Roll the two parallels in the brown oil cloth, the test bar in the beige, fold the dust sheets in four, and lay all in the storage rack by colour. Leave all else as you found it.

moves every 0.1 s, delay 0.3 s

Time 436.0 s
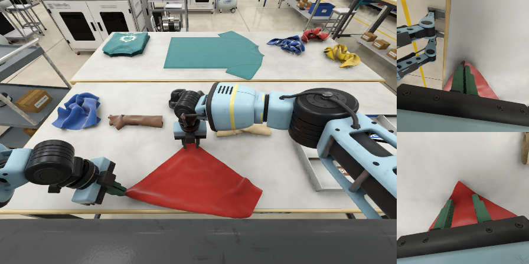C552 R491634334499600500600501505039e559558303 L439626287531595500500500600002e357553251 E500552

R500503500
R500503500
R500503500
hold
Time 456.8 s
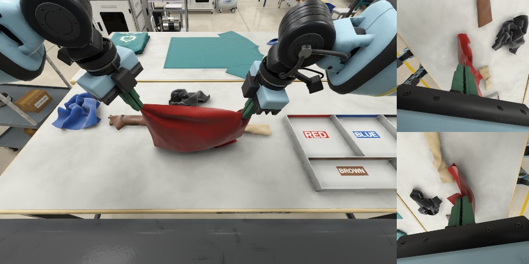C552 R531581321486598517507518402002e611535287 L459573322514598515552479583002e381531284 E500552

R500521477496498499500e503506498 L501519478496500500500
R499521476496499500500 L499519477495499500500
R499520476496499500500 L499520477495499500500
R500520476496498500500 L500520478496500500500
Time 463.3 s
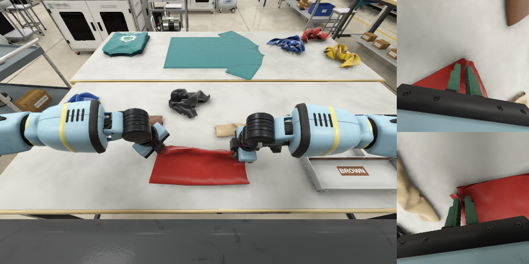C552 R534632324493597524498524403016e609559287 L463632330510597524566475571014e388558289 E500552

R500479498497490498500 L499480497495489498500
R500469498496487497500e501478503 L498471495493485497500
R499475499496487498500 L499476495494483496500
R497489499496487498505 L501489494496482497503
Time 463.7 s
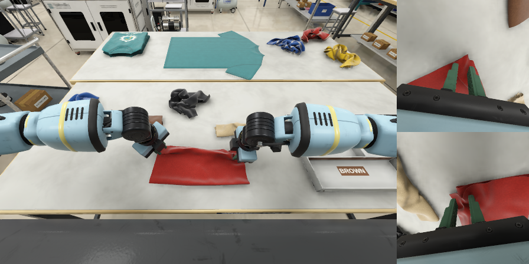C552 R534630324493597522504522403024e609557288 L463630329510597521561477576020e387557289 E500552

R495498501496487498500 L503496493498481498500
R493498503497488499500 L505496492499481498500
R492497504498488499500 L506497490499481497500
R492497504498488498500 L508498489499481497503e504501502
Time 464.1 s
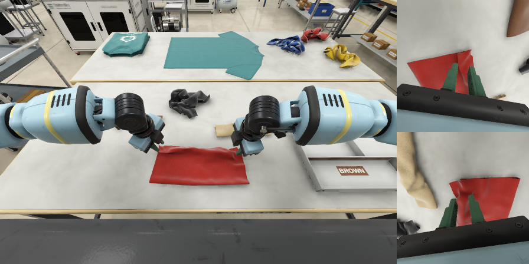C552 R533622324493599515524516404029e607552289 L463622327510598517538480590023e387555289 E500552

R490497504497488498500 L509498487499481497500e505501503
R489498505497488499504 L509498485499481498500e506503504
R489499506497488499500 L510499485498481498500e507505504
R488498506497488499500 L512497486499481497504
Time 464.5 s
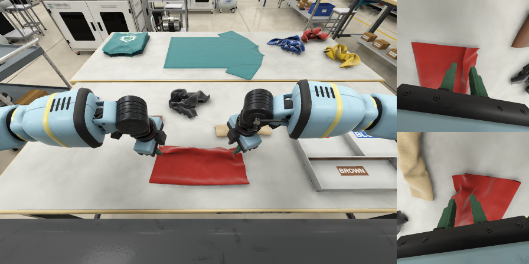C552 R530621325493599510541512410029e603551292 L465620322509598519509481598026e388556289 E500552

R488499505497488499500 L513498487499481497500
R489501504497488498500 L513500487498481498500
R489500504498488498500 L513499488498481498500
R489500503498488499504 L513498488499481497504
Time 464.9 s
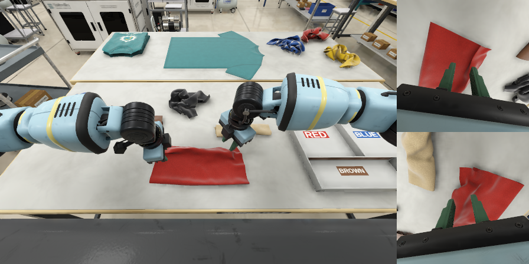C552 R524620328493600503558507418033e597551296 L470619316507598519480482596030e391559291 E500552

R489500502497488499500 L512499489499481497500
R488500501497488499500 L512500491499481498500
R488501499498487500500 L513500493500481497500e514505506
R488502498498487500500 L513502494500481497500
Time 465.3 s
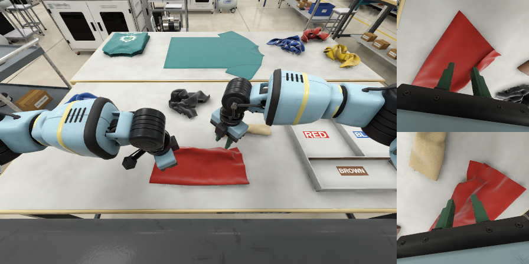C552 R520620329495600498572502430037e590551298 L476619310506598519453486587034e397562293 E500552

R488502499498486501500 L513503493500481497500
R488503500498486501500 L513504493500481497505
R488505499497486501500 L513506494500482497500
R487506499497486501500 L513507495500482497500
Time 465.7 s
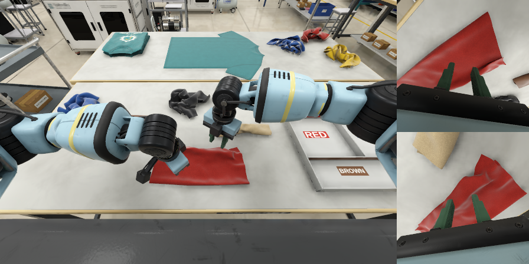C552 R514621329497600494584499446037e584552300 L481619307504598520429489570034e403565295 E500552

R487507499498486501500 L513507495500481496500
R487508499498486501505 L514508494500481496500
R486509499498486501500 L515508495500481497500
R484509499498486501500 L515509496500481497500e518511501
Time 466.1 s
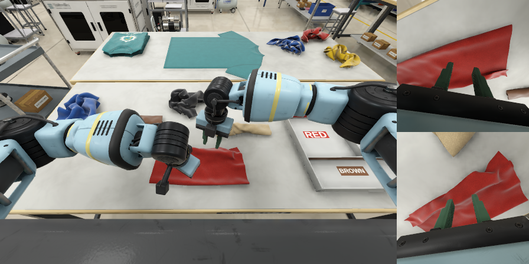C552 R509623329497599489594499465037e578554302 L487622305503598521412492547039e409571296 E500552

R485509499498486500500 L516510497500481497500
R486509498498487500500 L515509497500482497500
R489508498498490501500 L512507498500486497500
R492506498499493501503 L509505498500491498500
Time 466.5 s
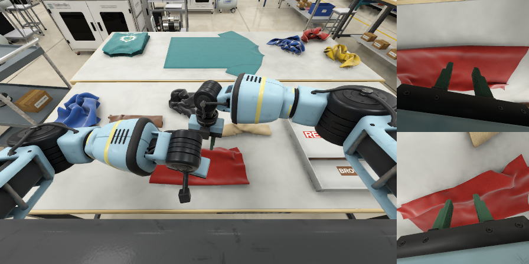C552 R502627328498599485599500486042e570557302 L493625302502598521402497520039e417576296 E500552

L505502499
R499501500500499500495 L502501499500499500500
R500500500
L500500500
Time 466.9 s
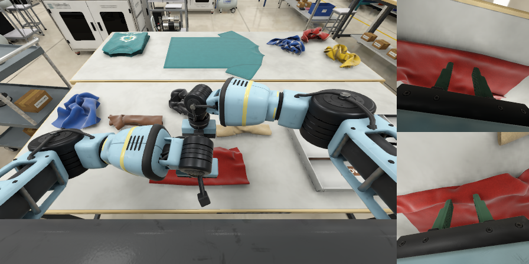C552 R498630327500598483600500500045e565559302 L498628301501598521400500502039e421580295 E500552

hold
hold
hold
R501503500 L499505500
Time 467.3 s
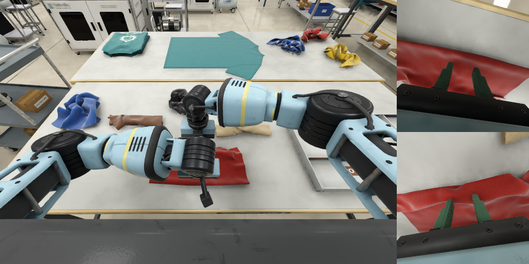C552 R498630327500598483600500500039e565559303 L498628301501598521400500501039e422580295 E500552

R501507500 L498510500
R501509500 L498512499
R501508500 L498509499
R500505500 L499505499
L500502500
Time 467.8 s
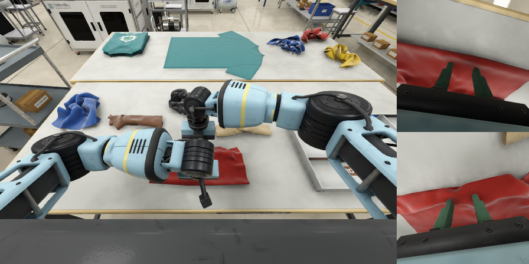C552 R498632327500598482600500500039e565560302 L498632301501598521400500501039e421582294 E500552

R500500500
hold
hold
R500501500 L500501500
R500503500 L500503500
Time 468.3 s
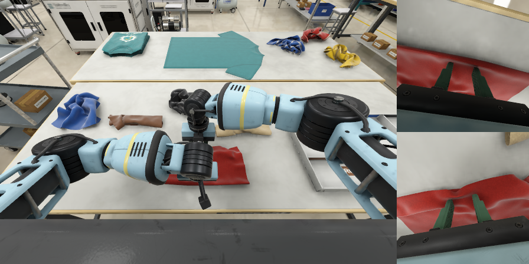C552 R498633327500598483600500500039e565561302 L498633301501598521400500501039e421582294 E500552

R500504500 L500503500
R500503500 L500503500
R500503500 L500503500
R500503500 L500504500
R500504500
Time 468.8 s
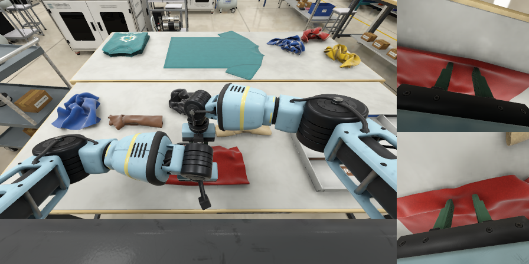C552 R498634327500598483600500500039e565562302 L498634301501598521400500501039e421583294 E500552

L499503500
hold
R500503500500500500496 L499503500500500500495
hold
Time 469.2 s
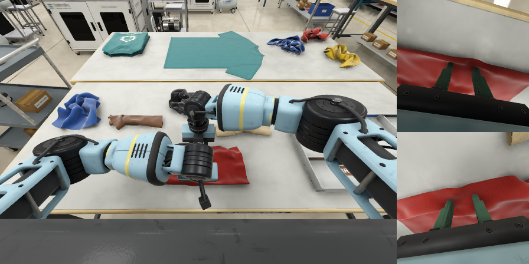C552 R498635328500598483600500500039e565562302 L498634301501598521400500501039e420583294 E500552

hold
hold
R500503500499500500495 L500502500500500500496
hold
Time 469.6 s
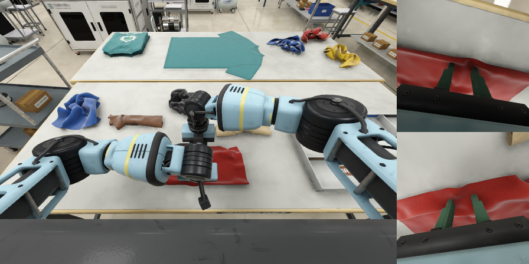C552 R498635328500599483600500500035e565562302 L498634301501598522400500501034e420583294 E500552

R501503500500500500494 L500503500500500500494
hold
R501503499500500500496 L499503500499500500496
hold
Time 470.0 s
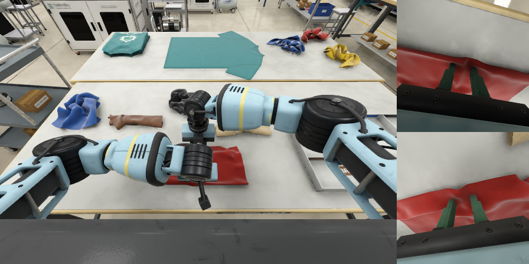C552 R498635328500598483600500500026e565562302 L498634301501598522400501501025e420583294 E500552

R500503500500500500494 L500503500500500500494
hold
R500503500499500500495 L500503500500500500495
hold
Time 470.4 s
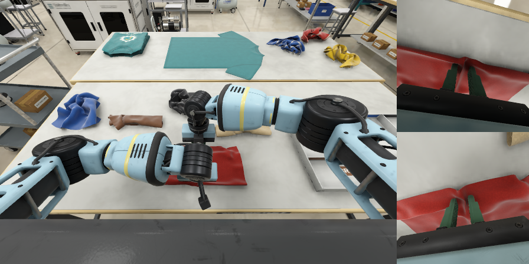C552 R498635327500599483600500500017e565562302 L497634301501598522400501501017e420583294 E500552

R500503499500500500496 L500502500500500500496
hold
R500503500500500500497 L499503500500500500497
hold
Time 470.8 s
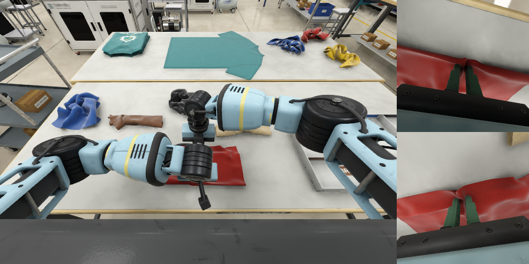C552 R498635327500598483600500500009e565562302 L498634301501598522400501501009e420583294 E500552

L499503500
hold
R500504499
hold
R500503500
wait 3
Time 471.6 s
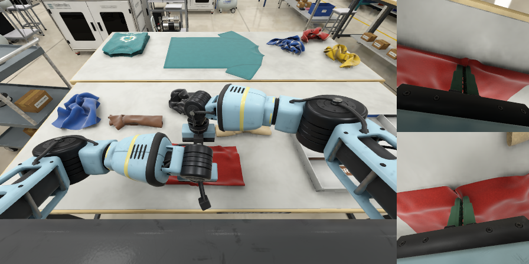C552 R498635327500599483600500500004e565562302 L498634301501598522400501501004e420583294 E500552

hold
hold
L499504500
hold
L499503500
R500504500
hold
R500503499
hold
hold
hold
hold
hold
R500504500
hold
R500503500
hold
hold
L499504500
hold
L499503500
hold
R500504500
hold
R500503500
hold
hold
hold
hold
hold
L499504500
R500504500
L499503500
hold
R500503500
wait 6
L499504500
R500504500
L499503500
hold
R500503500
hold
hold
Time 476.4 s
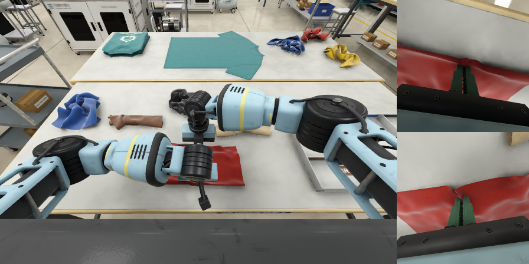C552 R498635328500599483600500500004e565562302 L498634301501598522400501501004e420583293 E500552

R500500499 L499500500
R500497499 L499497501
R500491499 L499490501
R500485500500500500495 L500484500500500500495
R500483500 L501483500
R500484499 L502484499
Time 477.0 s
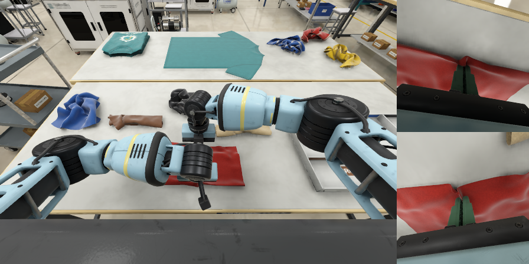C552 R498633327500598483600500500003e566561302 L497632301501598522400501501002e420582294 E500552

R500488500 L501488500
R500492500 L501492500
hold
L500499500
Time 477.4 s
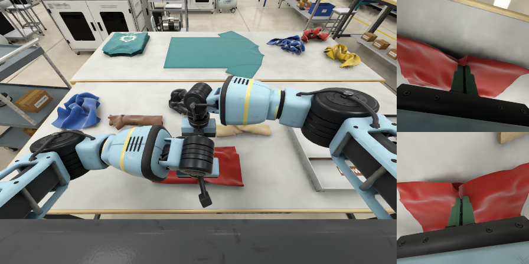C552 R498626327500599483600500500003e567557303 L498626301501598522400501501002e421580295 E500552

hold
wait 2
R499504497 L500504500
R499508495 L500507500
R500512492 L499510500
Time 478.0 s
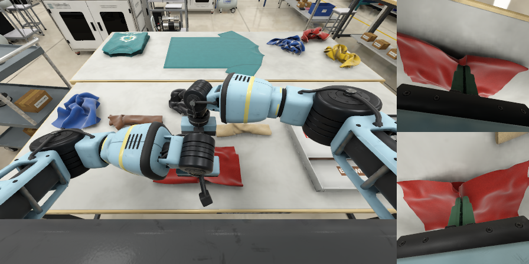C552 R498625327500598483600500500003e567557303 L498625301501598522400501501002e421580295 E500552

R500514490 L499511500
R500512491 L499509500
R500508494500500500517 L499506501
hold
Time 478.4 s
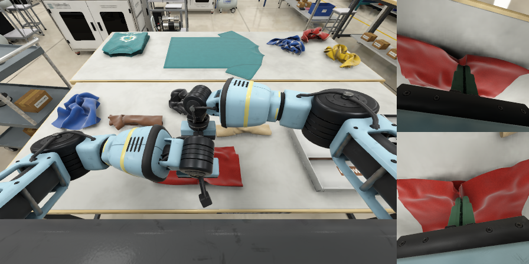C552 R498630324500599483600500500003e567559302 L498628301501598522400501501002e421581294 E500552

R500501499 L500501500
hold
R500500500500500500517
hold
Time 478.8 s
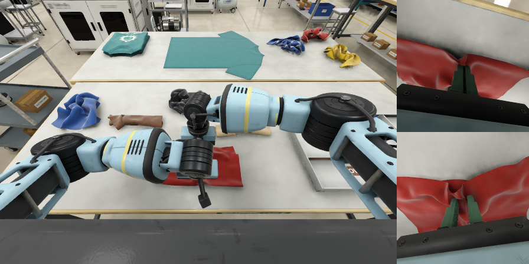C552 R498632322500599483600500500020e568560302 L497630301501598522400501501002e420582294 E500552

hold
hold
R500500500500500500508
hold
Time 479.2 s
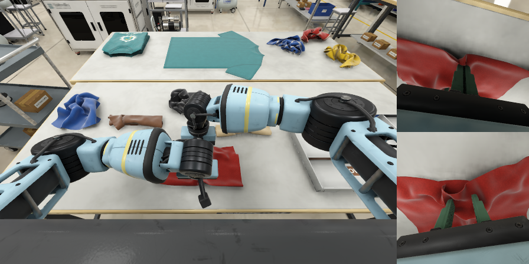C552 R498632322500599483600500500036e568560302 L497630301501598522400501501002e420582294 E500552

hold
hold
R499495502500500500494
R498491505499501500490
R497492512499505500490
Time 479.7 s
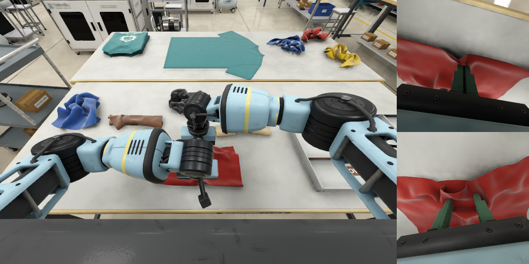C552 R498632322500599483600500500044e568560302 L498630301501598522400501501002e420582294 E500552

R497497518499509500493
R497501521499512500500
R498504520499513500500
R499509514499508500500
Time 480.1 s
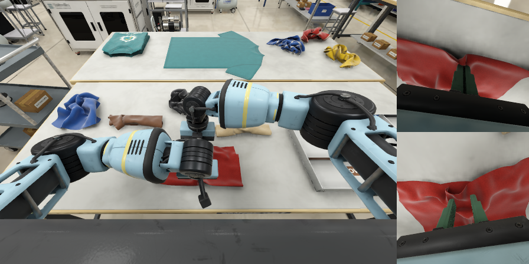C552 R497629327498598482600500493027e565559302 L498630301501598522400501501002e420582294 E500552

R500513506500503500500
R500510497
R498504492
R499502491
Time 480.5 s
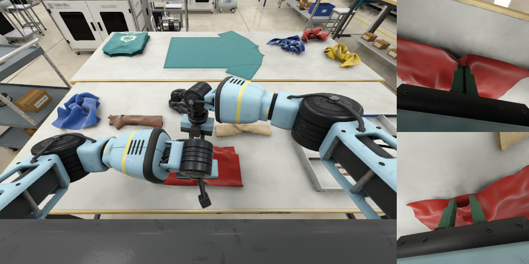C552 R497632333496598481598500480027e562562302 L498630301501598522400501501002e421582294 E500552

R500502492
hold
hold
hold
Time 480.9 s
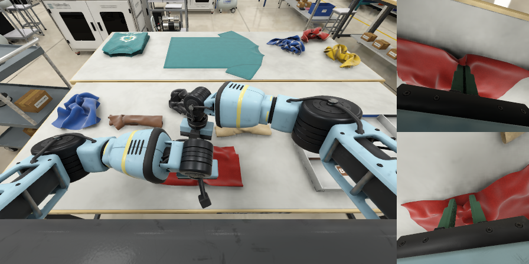C552 R496634330496598481598500480027e563562302 L498630301501598522400501501002e421582294 E500552

hold
R500501500
R499502500
R499503499
R500503499
R501504500
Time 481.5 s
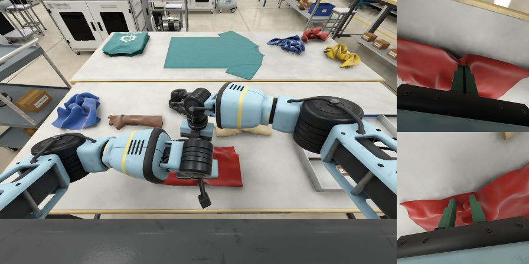C552 R496634329496598481598500480027e563563302 L497630301501598522400501501002e420582294 E500552

hold
hold
hold
R500503500500500500495
hold
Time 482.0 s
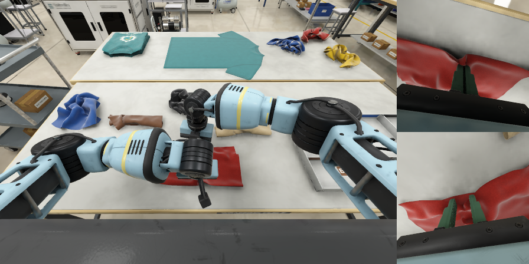C552 R496635329496598481598500480027e563563302 L498630301501598522400501501002e421582294 E500552

hold
hold
R500503500500500500496
hold
hold
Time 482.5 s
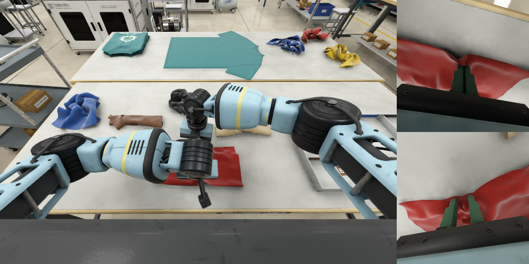C552 R496635329496598481598500480023e563563302 L497630301501598522400501501002e420582294 E500552

hold
R500503500500500501495
hold
hold
hold
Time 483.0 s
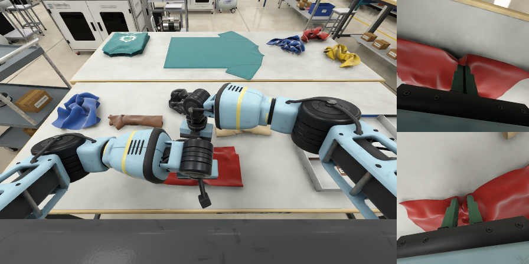C552 R496635329496598481598500480015e563563302 L497630301501598522400501501002e420582294 E500552

R500503500500500500496
hold
hold
hold
R500502500500500500497
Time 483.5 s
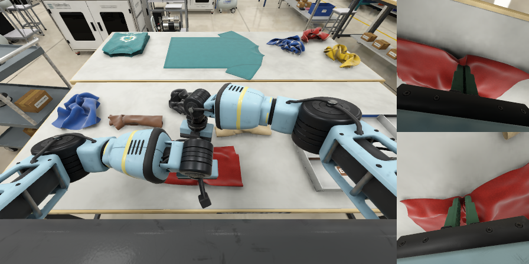C552 R496635329496598481598500480012e563563302 L497630301501598522400501501002e420582294 E500552

R500503500
hold
hold
R500503500500500501497
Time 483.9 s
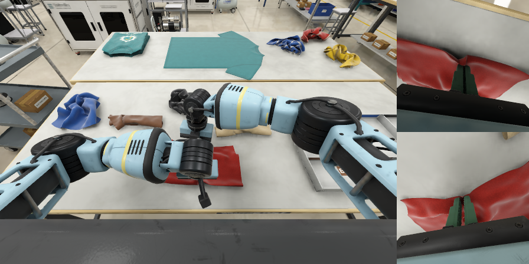C552 R496635329497598481598499480008e563563302 L497630301501598522400501501002e420582294 E500552

hold
R500503500500500500504
hold
R501503500500500500495
hold
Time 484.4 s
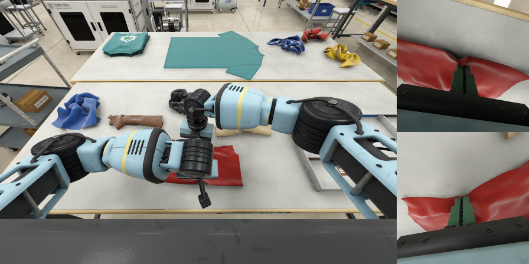C552 R496635329496598481598500480005e563563302 L497630301501598522400501501002e420582294 E500552

hold
R500503500
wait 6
R501500500500498500500 L500498500
R501495500500497500500 L500496500e500495502
R502488501500495500500 L500492500
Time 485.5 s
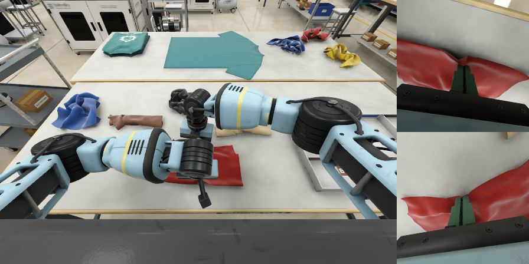C552 R496635329496598481598500480003e563563302 L497630301501598522400501501002e420582294 E500552

R502482502501493500500 L501490500
R502485501501494500500 L501492499
R501489500501496500500 L500495499
R501495500 L500498500
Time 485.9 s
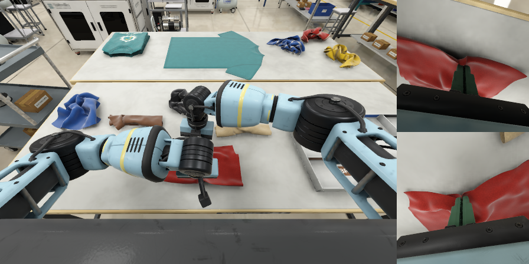C552 R497630330498598482599500488003e564560302 L498627301501598522400501501002e421580295 E500552

hold
R500500500 L500500500
hold
R500499500 L500499500
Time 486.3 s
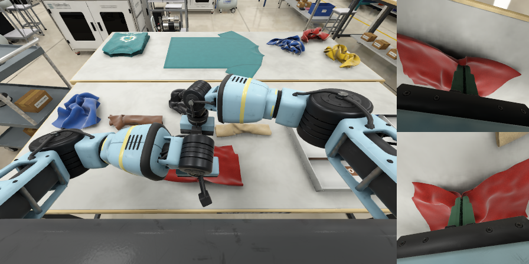C552 R497627330498598482600500491003e565558303 L498626301501598522400501501002e421580295 E500552

R500495501 L500495500
R499489500500499500500 L500490500
R499481499500498500500 L500482499e501487506
R500474499500498500500 L500475499e501474511
R501470499499498500500 L500470499e501469512
R501468500499498500500 L500470499499500500500e501467511
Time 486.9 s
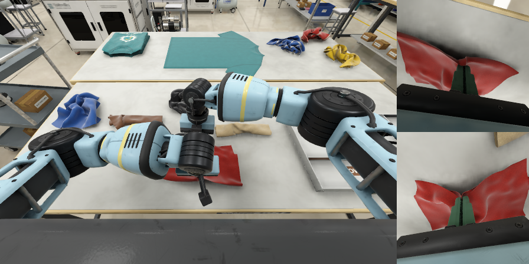C552 R497624330498598483600500492003e565556303 L498622301501598522400501501002e421577297 E500552

R501469500500498500500 L501470499e502467510
R501470500500498500500 L501470499e503465509
R501471499500498500500 L501471499e503470506
R502470499500498500500 L501471500e502470504
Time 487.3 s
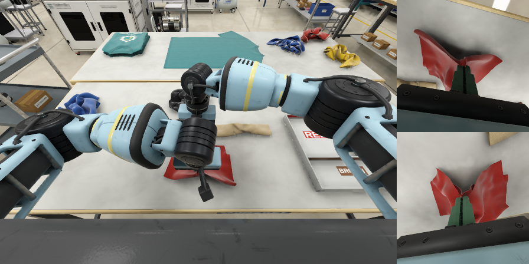C552 R497611330499598482600500495003e566549304 L498610301501598522400501501002e422563301 E500552

R501469500500498500500 L500471500e501467503
R500472500500498500500 L500472500e500473502
R499479500 L500478500e501480501
R499485500500499500500 L500485500e501484500
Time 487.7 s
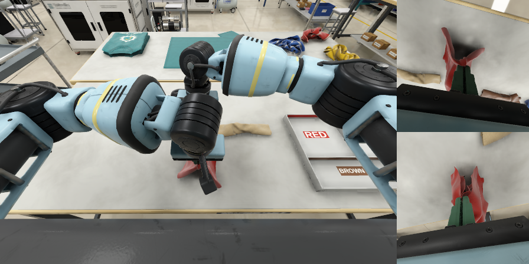C552 R498598329499598482600501498003e567542304 L498597301501598522400501501002e422549304 E500552

L500493500e501490500
R500497501
L500501500
hold
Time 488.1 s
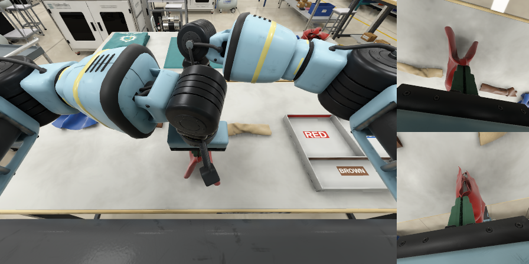C552 R498589329499598482600501500003e567539304 L498588301501598521400501501002e423542304 E500552

hold
hold
R500501500
hold
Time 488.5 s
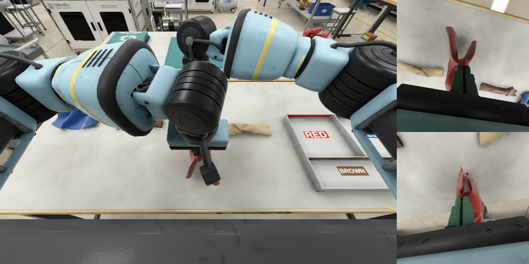C552 R498589329499598482600501500003e567538304 L498588300501598521400501501002e423541304 E500552

hold
hold
hold
hold
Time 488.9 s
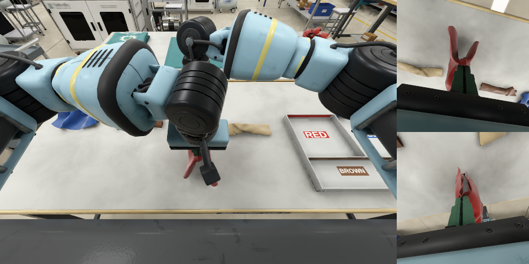C552 R498589329499598482600501500003e567539304 L498588300501598521400501501002e423541304 E500552

hold
hold
hold
hold
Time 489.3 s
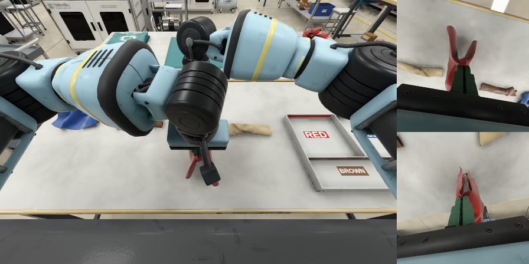C552 R498589329499598482600501500003e567539304 L498588300501598521400501501002e423541304 E500552

hold
hold
hold
hold
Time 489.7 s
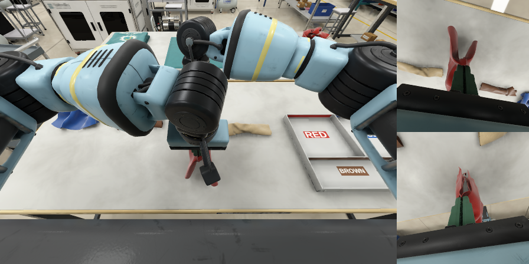C552 R498589329499598482600501500003e567539304 L498588300501598521400501501002e423541304 E500552

hold
hold
hold
hold
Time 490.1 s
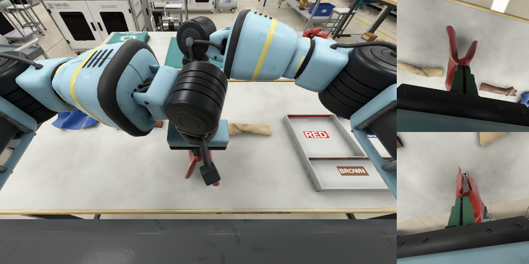C552 R498589329499598482600501500003e567539304 L498588300501598521400501501002e423541304 E500552

hold
hold
hold
hold
